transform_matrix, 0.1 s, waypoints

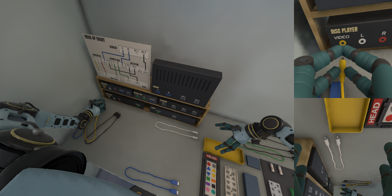R 515 -192 922, -4 50 -87, -100 -8 0, 112, tips 19 -66 131, 19 66 131, -19 66 131, -19 -66 131. L 468 547 863, 94 13 -32, 9 -99 -14, 0, tips 19 4 129, 19 -6 130, -19 -11 130, -19 9 130. Base. Head 26 49. Camera 124 35 1520, 59 29 -75, 43 -90 0
right matrix: 0.069 -0.997 -0.044 0.515 -0.864 -0.082 0.498 -0.192 -0.499 0.003 -0.866 0.922; gripper: 0.112; thumb: 0.019 -0.066 0.131; index: 0.019 0.066 0.131; middle: -0.019 0.066 0.131; ring: -0.019 -0.066 0.131
left matrix: 0.331 0.092 0.939 0.468 -0.098 -0.987 0.131 0.547 0.938 -0.135 -0.318 0.863; gripper: 0.000; thumb: 0.019 0.004 0.129; index: 0.019 -0.006 0.130; middle: -0.019 -0.011 0.130; ring: -0.019 0.009 0.130
base: 0.000 0.000 0.000
head: 0.449 0.850

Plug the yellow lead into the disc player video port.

right matrix: 0.069 -0.997 -0.044 0.515 -0.863 -0.082 0.499 -0.192 -0.501 0.004 -0.866 0.922
left matrix: 0.334 0.095 0.938 0.475 -0.098 -0.986 0.135 0.551 0.938 -0.137 -0.320 0.860; thumb: 0.019 -0.017 0.115; index: 0.019 0.028 0.104; middle: -0.019 0.026 0.105; ring: -0.019 -0.027 0.104
head: 0.436 0.848
